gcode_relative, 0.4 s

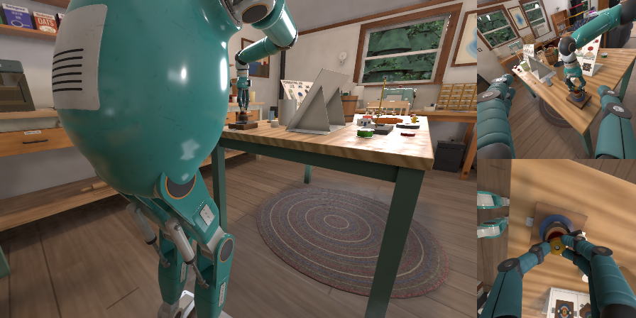R 532 39 890, 1 0 -100, 99 11 1, 15, tips 0 -17 145, 12 15 147, -12 15 146. L 417 260 1143, 63 -73 -25, -76 -54 -35, 126, tips 0 75 145, 12 -74 147, -12 -74 147. Base. Camera -418 -471 936, 83 47 -29, 49 -87 -2

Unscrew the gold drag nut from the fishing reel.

T1 G91 G1 X0.2 Y0.0 Z0.5 A-0.5 B0.3 C39.6 S1.3
T1 M100 (thumb) 0.0 -6.3 2.1
T1 M100 (index) 0.0 4.8 1.6
T1 M100 (middle) 0.0 4.8 0.9
